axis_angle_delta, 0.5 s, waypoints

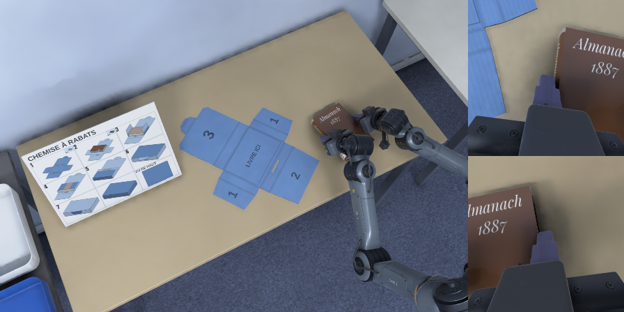R 676 -38 34, 61 0 -79, 2 -100 1, 0. L 668 112 33, 61 2 -79, 3 -100 0, 0. Base. Camera 192 787 1520, 36 -23 -90, -53 -85 0

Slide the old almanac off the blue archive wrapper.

right position: -2.0 1.0 0.2; rotation: 0.03 -0.03 -1.00 19.3
left position: 2.8 -1.0 0.2; rotation: 0.00 -0.03 -1.00 19.9
base: -0.1 0.0 0.0
